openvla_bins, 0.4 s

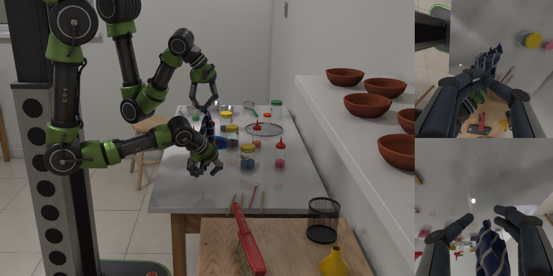R -9 116 1488, 1 59 80, -100 -5 4, 35, tips 0 -27 145, 12 26 146, -12 25 147. L -13 -105 1496, 1 96 28, 99 -5 14, 0, tips 0 4 141, 12 -7 145, -12 -6 145. Base. Camera 728, -1 -93 -37

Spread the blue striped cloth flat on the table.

129 129 137 134 126 127 71 128 128 128 128 128 128 128 128 128 128 128 128 128 128 128 0 128 128 128 128 128 128 128 128 128 128 128 128
